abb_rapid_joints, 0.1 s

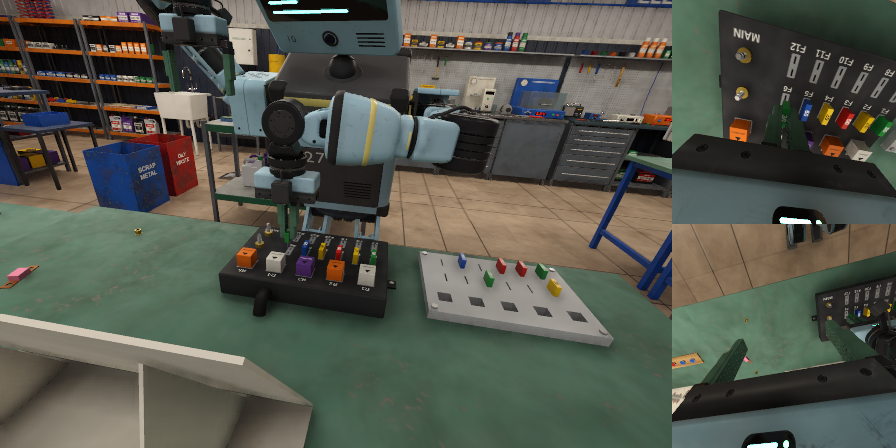R joints 19 136 43 115 -37 91 -132, 350 -253 335, 0 0 -100, 0 100 0, 110. L joints 120 7 -87 91 -88 94 -96, 464 -37 90, 0 0 -100, 0 100 0, 8. Torso joints 386. Base. Camera 969 126 371, -89 -12 -44, -17 98 6
T_ROB_R: MoveAbsJ [19.4,136.3,42.9,115.1,-37.4,90.8,-132.4], vmax, fine, tool0;
T_ROB_R: g_MoveTo 110.0;
T_ROB_L: MoveAbsJ [120.0,7.1,-86.5,90.8,-88.3,93.9,-96.3], vmax, fine, tool0;
T_ROB_L: g_MoveTo 7.8;
Set_torso [386.2];
Set_base [0.0,0.0,0.0];

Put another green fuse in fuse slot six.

T_ROB_L: MoveAbsJ [120.0,7.1,-86.5,90.9,-88.4,93.8,-96.2], vmax, fine, tool0;
T_ROB_L: g_MoveTo 0.0;
Set_base [-0.1,0.2,0.0];
